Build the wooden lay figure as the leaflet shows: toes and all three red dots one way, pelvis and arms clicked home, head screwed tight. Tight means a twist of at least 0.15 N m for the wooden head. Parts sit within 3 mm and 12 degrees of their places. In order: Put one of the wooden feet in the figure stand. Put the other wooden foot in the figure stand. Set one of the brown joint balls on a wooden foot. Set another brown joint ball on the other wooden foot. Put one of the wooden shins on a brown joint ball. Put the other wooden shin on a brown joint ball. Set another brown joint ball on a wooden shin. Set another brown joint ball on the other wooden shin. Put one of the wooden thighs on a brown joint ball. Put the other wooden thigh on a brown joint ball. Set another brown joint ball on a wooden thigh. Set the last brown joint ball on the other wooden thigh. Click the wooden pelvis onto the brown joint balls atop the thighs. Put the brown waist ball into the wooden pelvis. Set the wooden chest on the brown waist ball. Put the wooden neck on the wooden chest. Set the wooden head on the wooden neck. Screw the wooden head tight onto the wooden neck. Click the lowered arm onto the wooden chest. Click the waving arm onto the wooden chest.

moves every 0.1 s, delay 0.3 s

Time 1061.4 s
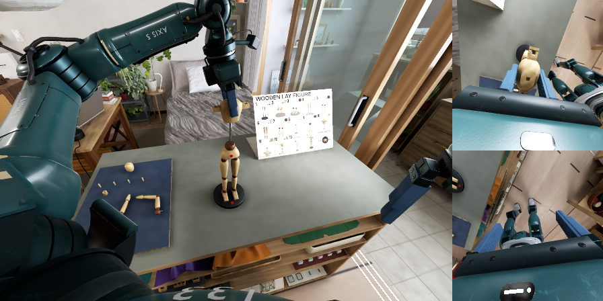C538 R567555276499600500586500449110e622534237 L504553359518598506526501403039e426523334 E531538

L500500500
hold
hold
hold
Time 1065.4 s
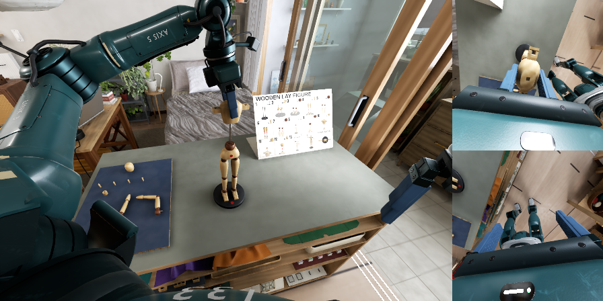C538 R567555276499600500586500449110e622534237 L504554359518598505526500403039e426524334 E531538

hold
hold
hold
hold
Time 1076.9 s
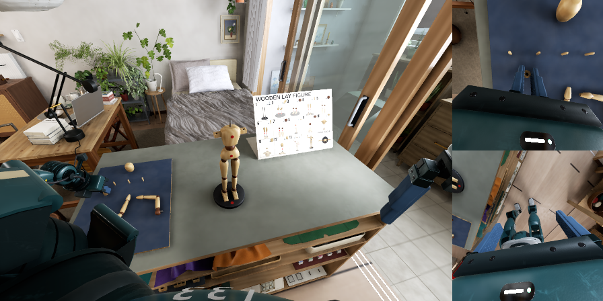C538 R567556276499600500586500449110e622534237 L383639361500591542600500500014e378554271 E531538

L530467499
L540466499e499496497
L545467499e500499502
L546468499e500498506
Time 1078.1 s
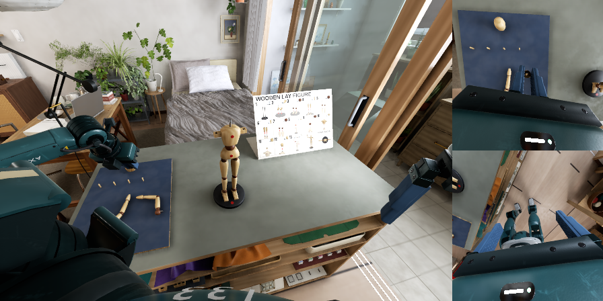C538 R567555276499600499586500449110e622534237 L424602359500590543600500500014e378549276 E531538

L547468498
L547467499
L547468499
L547468499500500499500
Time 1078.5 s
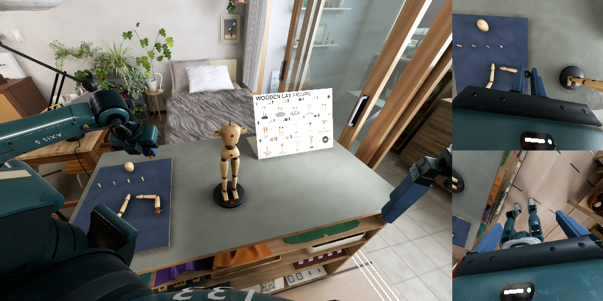C538 R567555276499600499586500449110e622533237 L443588359500591542600500500014e382546292 E531538

L547468498e533474539
L548469498
L548470498
L549472498
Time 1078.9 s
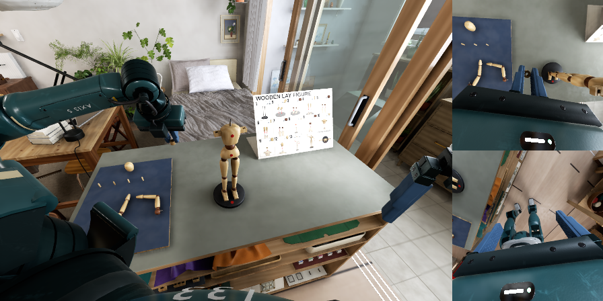C538 R567555276499600500586500449110e622533237 L463574358500590543600500500014e393538311 E531538

L549472498
L547473498e544474519
L542477498e540476513
L531489499
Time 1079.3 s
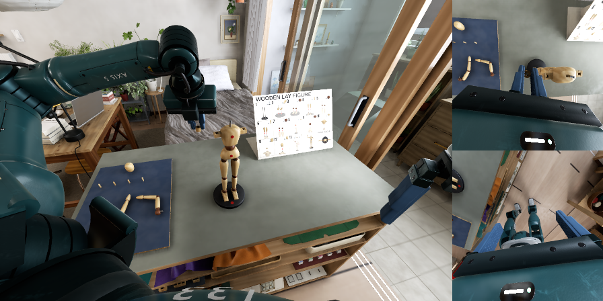C538 R567556276499600499586500449110e622534237 L483562357500590543600500501014e410527326 E531538

L520500500
L509504500
hold
hold
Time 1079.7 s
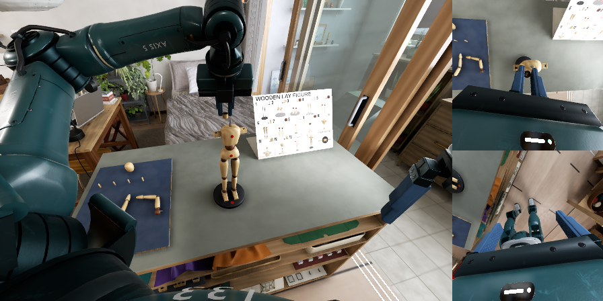C538 R567555276499600500586500449110e622534237 L501553357499590543600500501014e427518333 E531538

hold
L500500501
L500501503
L500502505
L500502505
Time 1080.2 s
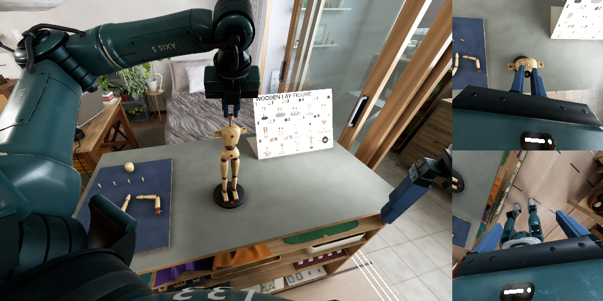C538 R567555276499600500586500449110e622534237 L503554356500590543600500500014e429518333 E531538

L499501505
L499501505
L500502505
L500503505
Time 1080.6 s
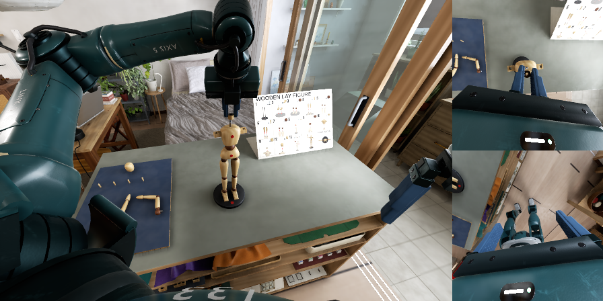C538 R567555276499600500586500449110e622534237 L503554358500590543600500500014e429518333 E531538

L500503504
L500504503
L500505501
L500506500
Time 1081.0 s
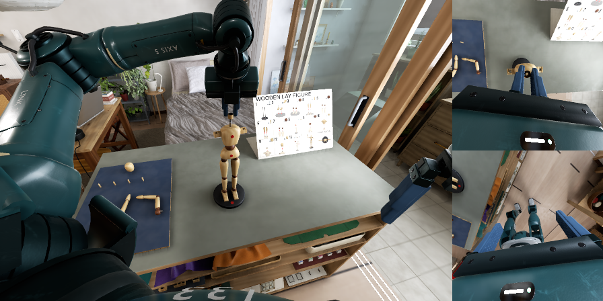C538 R567555276499600500586500449110e622534237 L503555360500590543600500500014e429519334 E531538

L500505500
L500505500
L500505500
hold
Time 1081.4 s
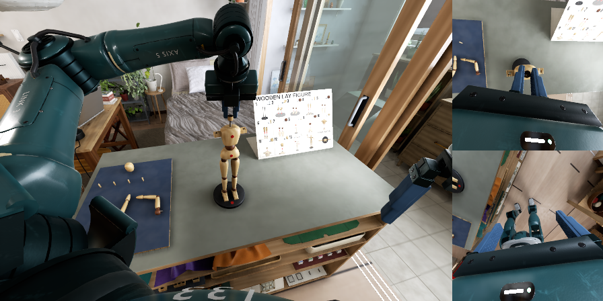C538 R567555276499600500586500449110e622534237 L503557361500590543600500500014e429520334 E531538

hold
hold
L500506500
L500510500
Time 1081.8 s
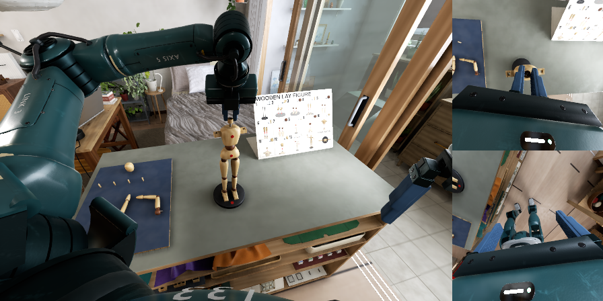C538 R567555276499600500586500449110e622534237 L503559361500590543600500500014e429520334 E531538

L500508500
L500503500500500500515
L500500499500500500507
hold
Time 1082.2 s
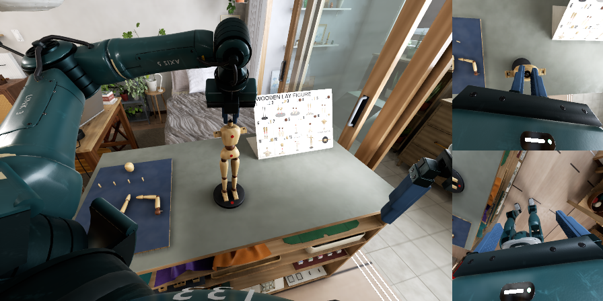C538 R567555276499600500586500449110e622534237 L503561361500590543600500501014e429521334 E531538

L500500500
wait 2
L500490496
L498480492499500500529
L484477494498496500500
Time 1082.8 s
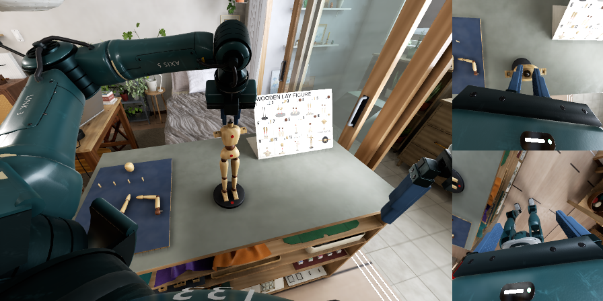C538 R567555276499600500586500449110e622534237 L503562361500590543600500501021e429522334 E531538

L468483501497491500500
L455494509496487499500
L449505514495485499500e466510486
L448515516495484499500
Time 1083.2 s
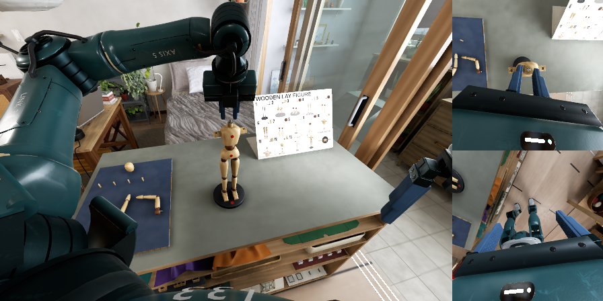C538 R567555276499600500586500449110e622534237 L500555359499591542600500503021e427520333 E531538

L450520516495484499500
L452527514495484499500
L454530514495484499500
L455533514495484499500
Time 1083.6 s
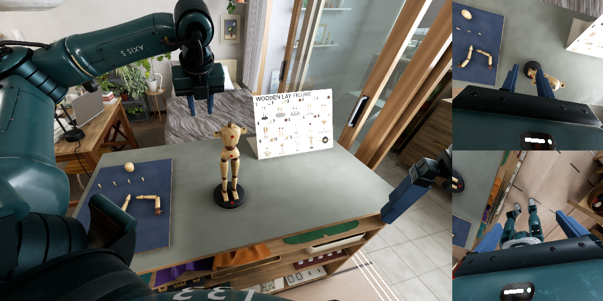C538 R567555276499600500586500449110e622534237 L480556364493593535597499523040e414524328 E531538

L457533513495485498500
L458533513496485497500
L457534513496485498500
L457534513496485498500
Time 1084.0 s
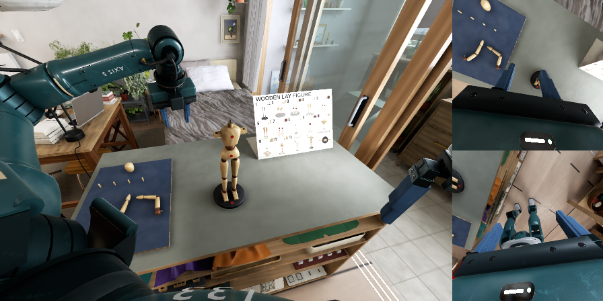C538 R567555276499600500586500449110e622534237 L461569370488596525589500545050e403532321 E531538

L458533513496485497500
L458533513497485496500
L458533513497485496500
L459533513497485496500
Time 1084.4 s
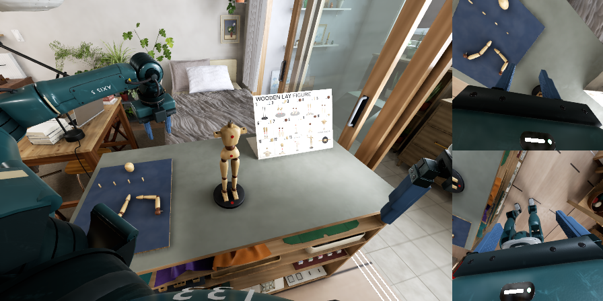C538 R567555276499600500586500449110e622534237 L442583375487598516577500564050e396538315 E531538

L459533513497485497500
L459534513498485496500
L459533513498485496500
L459533513498485496500
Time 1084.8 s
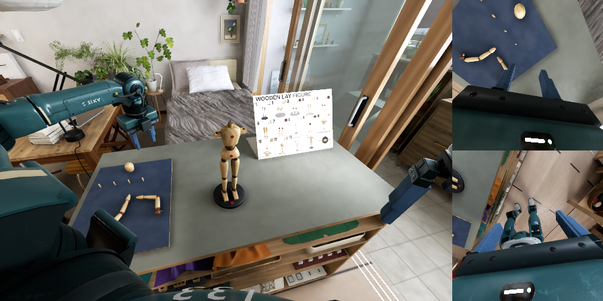C538 R567555276499600500586500449110e622534237 L425597381490599508561500579050e393540311 E531538

L460533514498485496500
L464534513499487496500e514504517
L471533510499489497500e517505517
L482528507500493498500
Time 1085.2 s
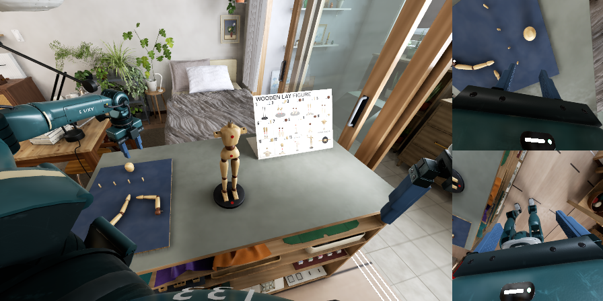C538 R567555276499600500586500449110e622534237 L407612386495600502542500591050e395542313 E531538

L492522503
L497513501
hold
hold
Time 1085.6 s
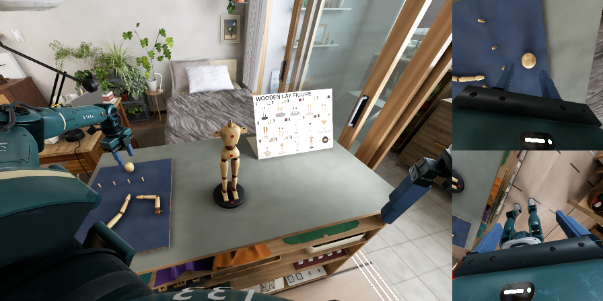C538 R567555276499600500586500449110e622534237 L395625390500600500526500597050e401544320 E531538

hold
hold
L500506500
L500512501
L500515501
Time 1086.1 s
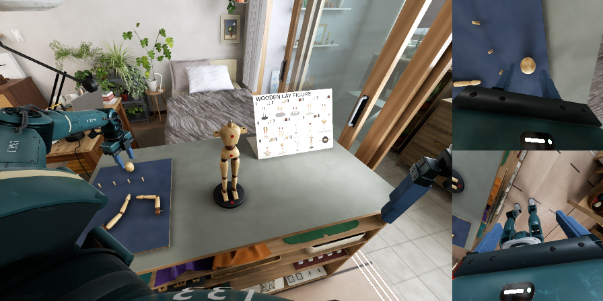C538 R567555276499600500586500449110e622534237 L394628391500600500526500597050e403546321 E531538

L499514501
L500513500
L500511500
L500507500
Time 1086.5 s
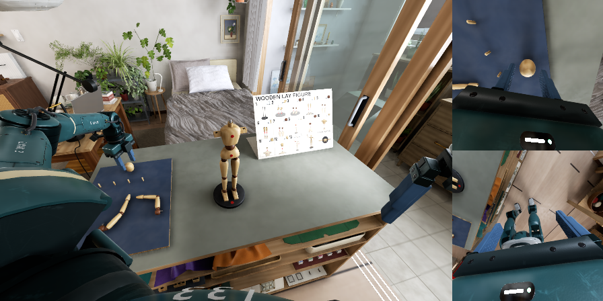C538 R567555276499600500586500449110e622534237 L394632391500600500526500597050e404547323 E531538

hold
hold
L500499500500499500460
L500500500500499500460
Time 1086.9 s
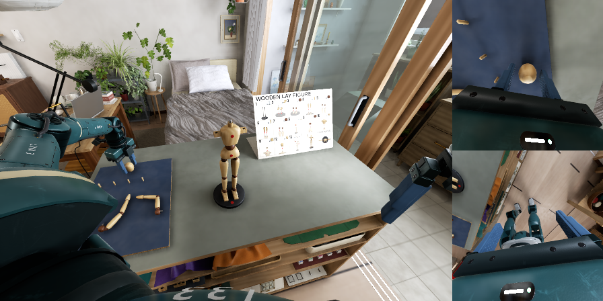C538 R567555276499600500586500449110e622534237 L394637391500600500526500597050e406550324 E531538

L500500500500500500460
L500500500500501500461
hold
hold
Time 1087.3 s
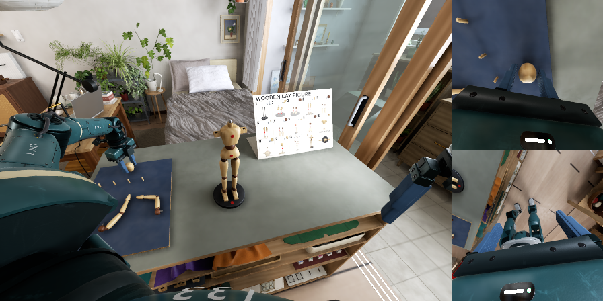C538 R567555276499600500586500449110e622534237 L394637391500600500525500597039e406550324 E531538

hold
hold
L500489500
L503477499
L514467496
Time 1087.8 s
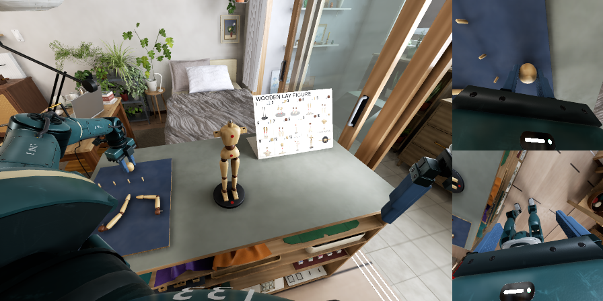C538 R567555276499600500586500449110e622534237 L394637391500600500526500597033e406550324 E531538

L527463492
L536462490
L540462489
L541463488
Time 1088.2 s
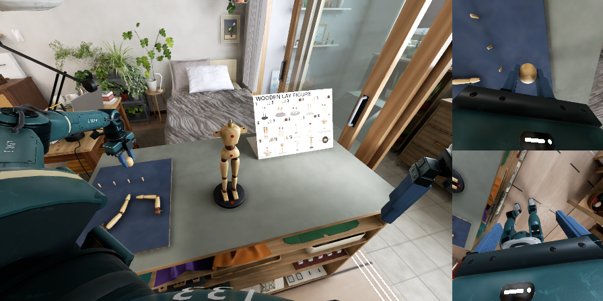C538 R567555276499600499586500449110e622534237 L398626390500600500526500597033e402545321 E531538

L542463488
L542463488
L542463488
L543464488
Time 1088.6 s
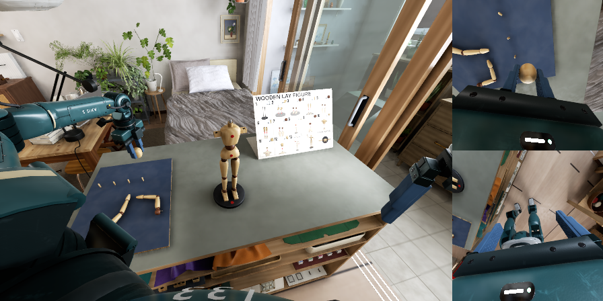C538 R567555276499600499586500449110e622534237 L415610385499600501526500597033e395541314 E531538

L543463488
L542463488500499499500e510489509
L542464488
L542464488
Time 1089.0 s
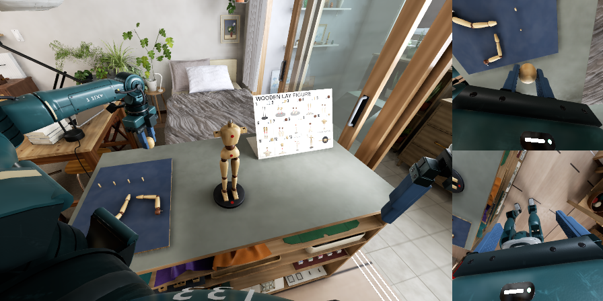C538 R567555276499600499586500449110e622534237 L433595380499600500526500596033e395539314 E531538

L542464488
L542463489
L542463488
L543463488
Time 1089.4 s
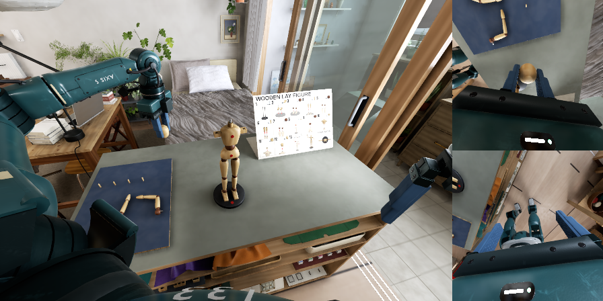C538 R567555276499600500586500449110e622534237 L450579375500600501525499597033e400535318 E531538

L543464488
L544467487e529478514
L547470486e532477513
L549477486e534480512
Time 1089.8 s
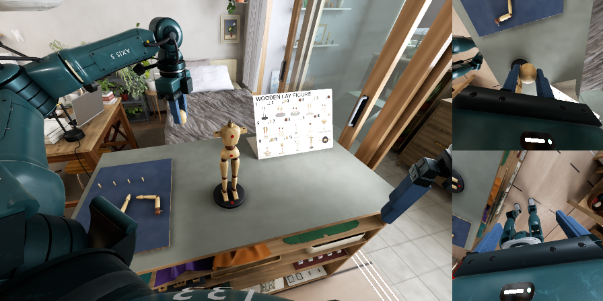C538 R567555276499600500586500449110e622534237 L468563370499600501525499597033e409528325 E531538

L551483486e537482511
L551489486
L546494487
L533503490
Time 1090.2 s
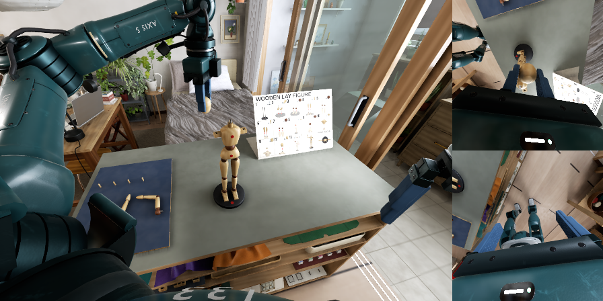C538 R567555276499600500586500449110e622534237 L488552364499600501525500597033e422519331 E531538

L519509494
L508509498
L503504500499501499500
L500500500
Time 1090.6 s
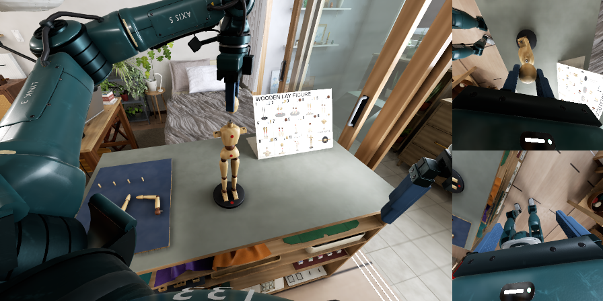C538 R567555276499600500586500449110e622534237 L505551359499600501525499597033e436515334 E531538

L499499500500500500500
hold
L498501500
L496501500
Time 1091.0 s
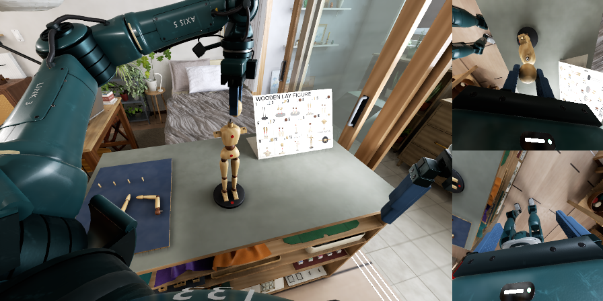C538 R567555276499600500586500449110e622534237 L506552359500600500526500597033e438515335 E531538

L494502500
L494502500
L495502501
L496503501
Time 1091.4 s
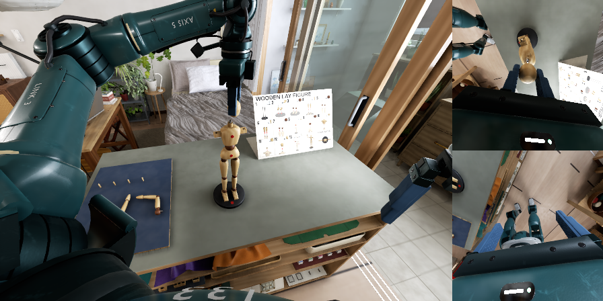C538 R567555276499600500586500449110e622534237 L505552359500600500526500597033e437516335 E531538

L498504500
L500505500
L500506500
L500506500
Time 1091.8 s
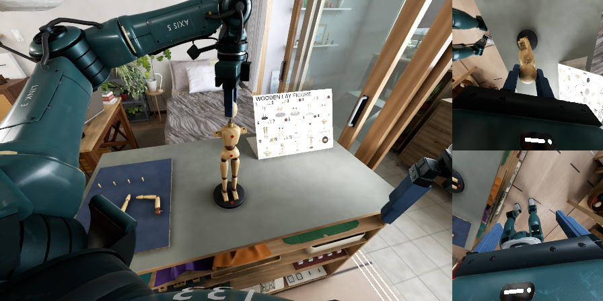C538 R567555276499600500586500449110e622534237 L503554359500600500526500597033e435516335 E531538

L500506500
L500505500
L500503500
hold
